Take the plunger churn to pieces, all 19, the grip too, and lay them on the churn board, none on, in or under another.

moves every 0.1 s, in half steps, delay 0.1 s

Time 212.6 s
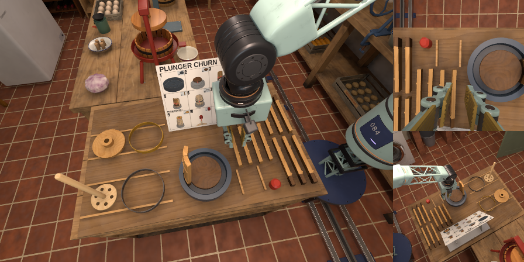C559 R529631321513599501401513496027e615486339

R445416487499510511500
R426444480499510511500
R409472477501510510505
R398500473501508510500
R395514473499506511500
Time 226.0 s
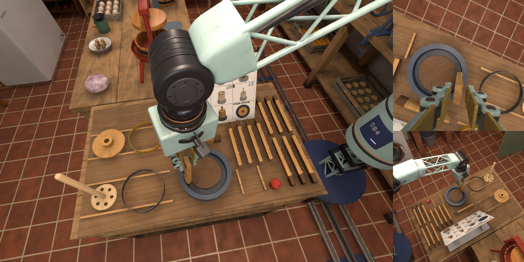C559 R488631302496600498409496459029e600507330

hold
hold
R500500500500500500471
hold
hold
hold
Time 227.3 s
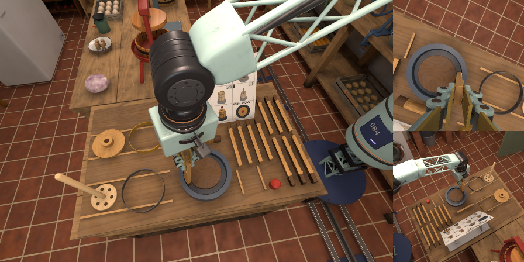C559 R488630302496600498409495459015e600506330

R500484500
R500482500
R500482500
R500484500
R500484500
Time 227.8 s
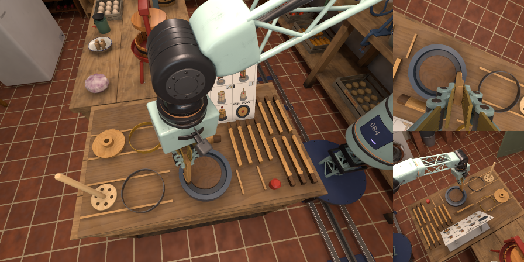C559 R488627302496600498409495459015e601505330

R500486500
R500490500
hold
hold
R500500500
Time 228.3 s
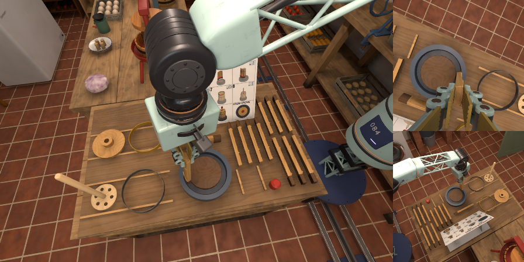C559 R488624302496600498409495459015e601504330

hold
R500496500
R500482500
R501468504500498500500
R502464520500488497500
R499472538497476494500
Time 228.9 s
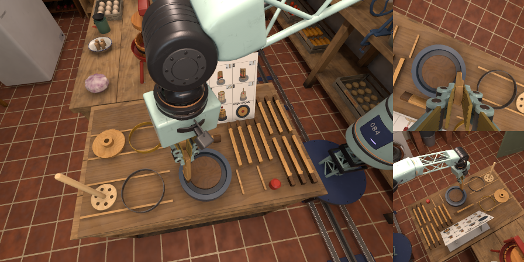C559 R488620302496600498409495458015e602503330

R497486551498470491500
R500496557496466490500
R498502555498466491500
R497504556499466490500
R498502555499464490500
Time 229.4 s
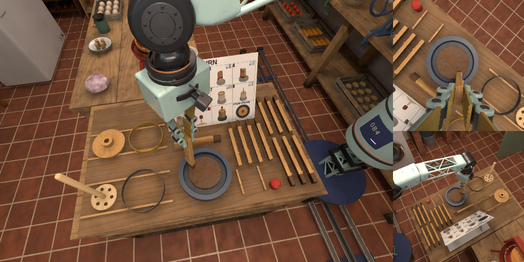C559 R488616315503600495424499435015e599505338

R498504558499464490500
R500502557498466491500
R498502555499466493500
R498502555500464492500
R498504555500464492500
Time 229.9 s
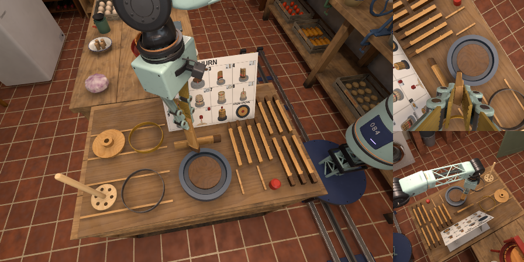C559 R488617332513599496453503412015e593512346

R497506556499466490500
R500504557499466490500
R503508554499466487500
R509512551499466484500
R516522545500468482500
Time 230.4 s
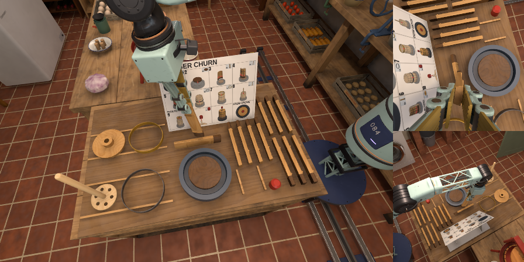C559 R488618347523597500484504401015e587522352

R523530538498472477500
R532540530499476472500
R540548523499478469500
R541558519500480467500
R537560515500484470500
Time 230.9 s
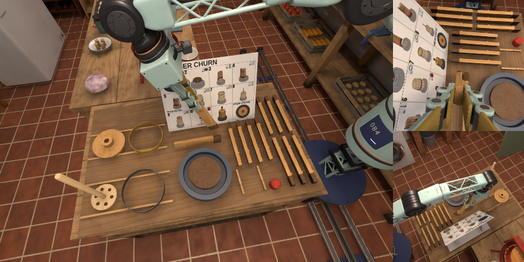C559 R496628356542590505509501400015e579538355

R521562508500490479500
R503556503499494490500
R479554497497496500500
R462550494494496508500
R451550493488494514500
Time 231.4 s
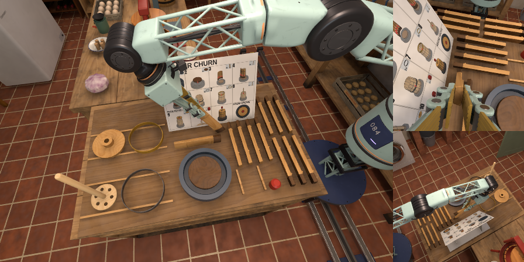C559 R496642357551586507517498402015e572559355

R446558494485494519500
R444570497480498523500
R444570497477500528500
R446566497476504533500
R452562497475508535500
